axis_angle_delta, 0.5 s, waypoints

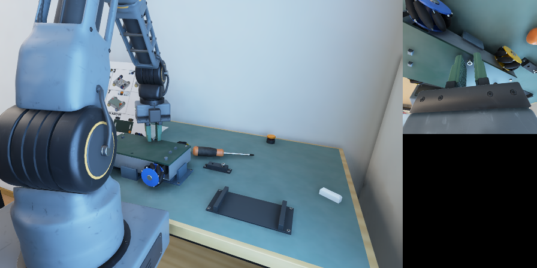R 460 59 84, 1 1 -100, 56 -83 0, 18. Base. Camera -190 -256 362, 91 23 -35, 26 -97 3

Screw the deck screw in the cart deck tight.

position: 0.0 0.0 0.0; rotation: -0.31 -0.10 -0.94 0.1; gripper: 0.7
base: 0.0 0.0 0.0
